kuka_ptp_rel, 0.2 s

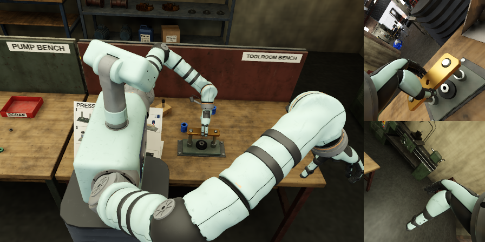R joints 136 70 -99 81 -103 96 -172, 508 -240 616, 0 0 -100, 100 0 0, 81, tips 13 -10 103, 18 89 104, 3 90 105. L joints 35 94 -64 105 -64 59 68, 323 384 134, 2 2 -100, 0 100 2, 38, tips 13 -13 104, 18 -63 105, 4 -64 106. Torso joints 350. Base. Camera 176 -603 1083, 3 74 -67, 100 0 4

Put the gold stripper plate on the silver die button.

R: PTP_REL {A1 -0.04, A2 -0.02, A3 0.00, A4 -0.07, A5 0.02, A6 -0.03, A7 -0.04}
L: PTP_REL {A1 -0.53, A2 0.01, A3 0.09, A4 0.28, A5 0.34, A6 -1.21, A7 -0.33}
L: GRIP(23.2)
